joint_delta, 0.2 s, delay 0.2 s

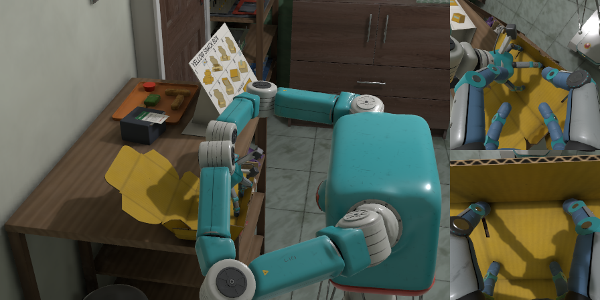R joints 92 31 -68 97 91 -95 38, 429 -34 14, 1 0 -100, 69 73 1, 111, tips 0 -62 123, 67 0 123, 0 62 123, -63 0 123. L joints 74 58 -34 121 -71 75 -111, 381 85 164, 2 -68 -74, -98 13 -15, 60, tips 0 37 123, 37 0 123, 0 -37 123, -37 0 123. Torso joints 320. Base. Camera 121 1248 953, 20 -84 -51, -98 -22 -2

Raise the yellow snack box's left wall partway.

R489497491500492509498499t500501500i504500498m500500500r496500499 L629414388468489671434501t500499500i500500500m500500500 B500500500
